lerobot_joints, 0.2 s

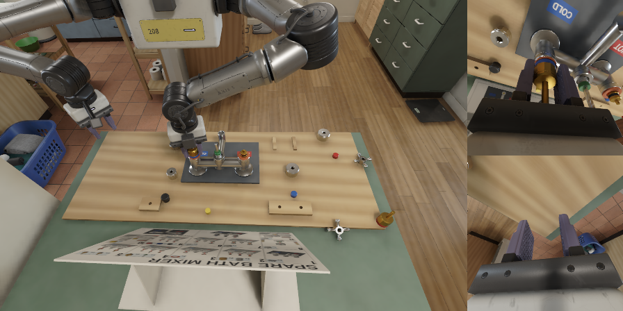R joints 93 46 -102 124 -94 81 -151, 416 -176 1019, 0 0 -100, 76 -65 0, 40. L joints 94 29 -111 110 87 -71 -83, 456 89 969, -1 0 -100, -27 96 0, 31. Torso joints 382. Base. Camera 889 252 1485, -62 -6 -78, -4 100 -5
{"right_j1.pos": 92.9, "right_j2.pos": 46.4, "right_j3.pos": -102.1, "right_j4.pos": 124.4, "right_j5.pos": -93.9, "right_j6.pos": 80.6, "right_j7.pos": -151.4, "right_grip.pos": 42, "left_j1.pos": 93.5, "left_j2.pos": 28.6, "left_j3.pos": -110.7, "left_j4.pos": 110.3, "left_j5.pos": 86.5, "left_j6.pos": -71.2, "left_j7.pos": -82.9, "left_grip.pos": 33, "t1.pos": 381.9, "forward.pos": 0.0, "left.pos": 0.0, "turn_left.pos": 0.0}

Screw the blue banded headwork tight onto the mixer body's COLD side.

{"right_j1.pos": 92.9, "right_j2.pos": 46.4, "right_j3.pos": -102.1, "right_j4.pos": 124.3, "right_j5.pos": -93.8, "right_j6.pos": 80.6, "right_j7.pos": -151.5, "right_grip.pos": 42, "left_j1.pos": 93.4, "left_j2.pos": 28.6, "left_j3.pos": -110.5, "left_j4.pos": 110.1, "left_j5.pos": 86.4, "left_j6.pos": -70.9, "left_j7.pos": -83.6, "left_grip.pos": 49, "t1.pos": 381.9, "forward.pos": 0.0, "left.pos": 0.0, "turn_left.pos": 0.0}
